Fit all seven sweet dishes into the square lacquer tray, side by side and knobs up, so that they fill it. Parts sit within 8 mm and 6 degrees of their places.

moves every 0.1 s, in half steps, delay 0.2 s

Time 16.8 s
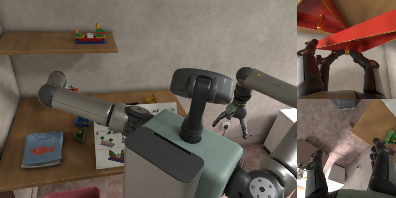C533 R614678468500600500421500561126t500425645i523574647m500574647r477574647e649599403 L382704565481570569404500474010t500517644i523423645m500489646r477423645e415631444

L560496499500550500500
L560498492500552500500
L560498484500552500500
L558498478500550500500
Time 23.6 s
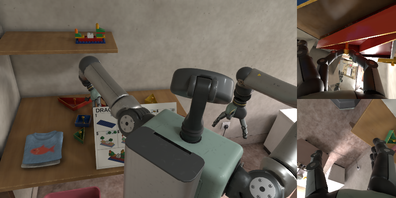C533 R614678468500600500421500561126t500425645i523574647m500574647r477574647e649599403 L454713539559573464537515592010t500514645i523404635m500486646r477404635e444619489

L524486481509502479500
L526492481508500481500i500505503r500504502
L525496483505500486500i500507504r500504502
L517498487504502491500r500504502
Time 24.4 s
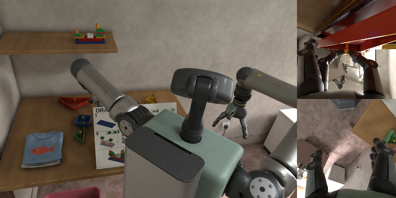C533 R614678468500600500421500561126t500425645i523574647m500574647r477574647e649599403 L462710535572562468540500591010t500514645i523419644m500486646r477417643e436620482

L501496496
hold
hold
hold
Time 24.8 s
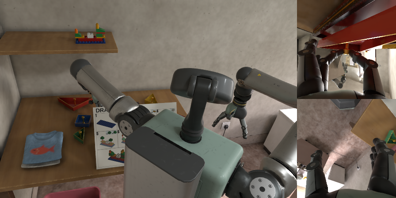C533 R614678468500600500421500561126t500425645i523574647m500574647r477574647e649599403 L462710535572561468541499591010t500514645i523420645m500486646r477421644e436620482

L499492498497502505500
L501490498496506509500
L501496498498506507500
L501504498
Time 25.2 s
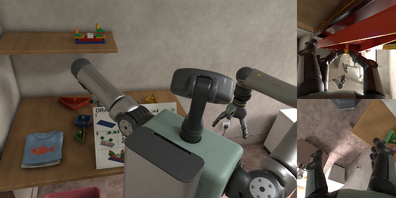C533 R614678468500600500421500561126t500425645i523574647m500574647r477574647e649599403 L461709535571563467542501591010t500514645i523421645m500486646r477421644e437619482

L499512498
L499518496
L501520496
L501520498500500500500
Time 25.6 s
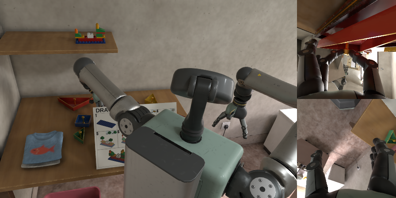C533 R614678468500600500421500561126t500425645i523574647m500574647r477574647e649599403 L462711535569564465543503590010t500514645i523421645m500486646r477421644e439619485

L499518496
L497516495
L498510494
L498508494
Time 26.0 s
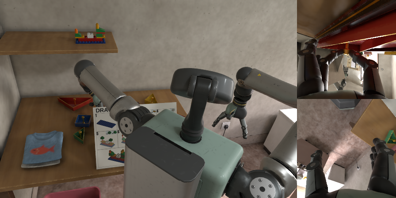C533 R614678468500600500421500561126t500425645i523574647m500574647r477574647e649599403 L462716535569563464544503590010t500514645i523421645m500486646r477421644e439623486

hold
hold
hold
L501498496t500495498m500509497
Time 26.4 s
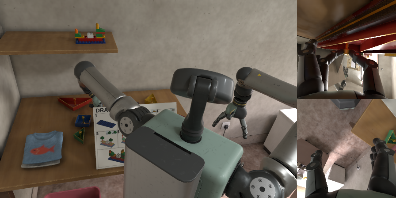C533 R614678468500600500421500561126t500425645i523574647m500574647r477574647e649599403 L461718534569563465543503590010t500514645i523421645m500486646r477421644e439624486

Lt500499500m500501500
Lt500501500m500499500
hold
L499496498t500501500m500499500
L498494499t500501500
L499482498t500505500i500498499m500495500r500498499
L501470496t500509500i500488493m500492500r500488494
L504464491t500511500i500483490m500490500r500486492
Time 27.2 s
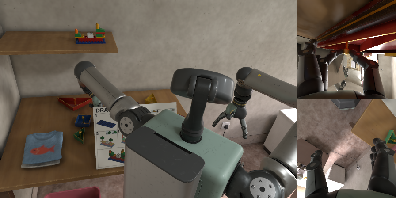C533 R614678468500600500421500561126t500425645i523574647m500574647r477574647e649599403 L461718535569563465543503590015t500516645i523421645m500484647r477421644e439624486

L506464484i500483489r500486492
L514466474503500497500i500489492r500487491
L517474464505500497500i500494495r500490493
L516482465i500496496
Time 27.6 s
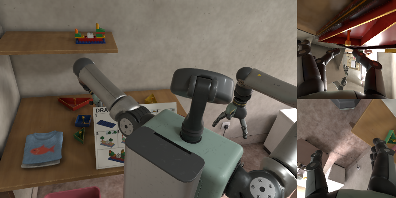C533 R614678468500600500421500561126t500425645i523574647m500574647r477574647e649599403 L462711533569564465543503590033t500526645i523405636m500475647r477408637e439619484

L511488472502500499500t500501500i500497497r500497497
Li500496497
hold
Li500497497
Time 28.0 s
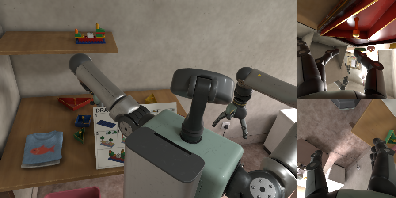C533 R614678467500600500421500561126t500425645i523574647m500574647r477574647e649599403 L465708527570563467543500590037t500528645i523401632m500473647r477399630e437612478

L501498496
B501499499
B507494489
B518485471
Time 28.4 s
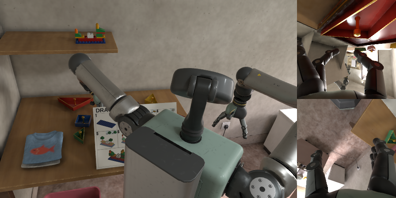C533 R614678468500600500421500561126t500425645i523574647m500574647r477574647e649599403 L465708527570563467543500590037t500528645i523398629m500473647r477398629e437612478

B529476455
B535471447
B534472450
B526478461
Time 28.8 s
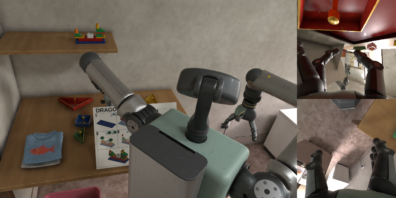C533 R629677463501600500426501567126t500425645i523574647m500574647r477574647e660599396 L485708533568563461550500587038t500528645i523397629m500473647r477398629e454611487

B513489479
hold
hold
hold
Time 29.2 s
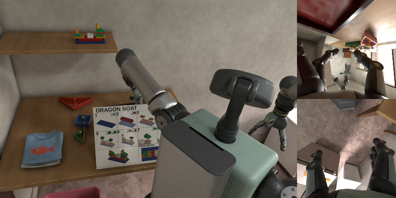C533 R656678454499600500434499575126t500425645i523574647m500574647r477574647e676599384 L520707541561564454560501580038t500529645i523397629m500473647r477398629e481612499

hold
hold
R505500496
hold
